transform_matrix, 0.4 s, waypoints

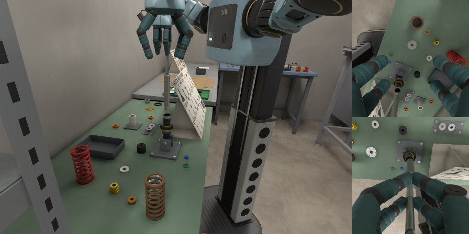R 335 -26 440, 0 -1 -100, -42 -91 0, 0, tips 19 -3 130, 19 7 131, -19 9 131, -19 -10 131. L 403 265 464, 0 0 -100, 100 -8 0, 55, tips 19 36 131, 19 -36 131, -19 -36 131, -19 36 131. Base. Camera 522 731 511, -29 -87 -40, -95 30 3
right matrix: 0.908 -0.419 0.002 0.335 -0.419 -0.908 -0.005 -0.026 0.004 0.004 -1.000 0.440; gripper: 0.000; thumb: 0.019 -0.003 0.130; index: 0.019 0.007 0.131; middle: -0.019 0.009 0.131; ring: -0.019 -0.010 0.131
left matrix: 0.080 0.997 0.003 0.403 0.997 -0.080 -0.002 0.265 -0.002 0.003 -1.000 0.464; gripper: 0.055; thumb: 0.019 0.036 0.131; index: 0.019 -0.036 0.131; middle: -0.019 -0.036 0.131; ring: -0.019 0.036 0.131
base: 0.000 0.000 0.000

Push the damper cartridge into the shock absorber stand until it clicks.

right matrix: 0.906 -0.424 -0.001 0.332 -0.424 -0.906 0.001 -0.022 -0.002 0.000 -1.000 0.433; thumb: 0.019 0.019 0.116; index: 0.019 -0.025 0.107; middle: -0.019 -0.024 0.108; ring: -0.019 0.023 0.108
left matrix: 0.080 0.997 0.003 0.402 0.997 -0.080 -0.002 0.265 -0.001 0.003 -1.000 0.464; thumb: 0.019 0.035 0.131; index: 0.019 -0.035 0.131; middle: -0.019 -0.035 0.131
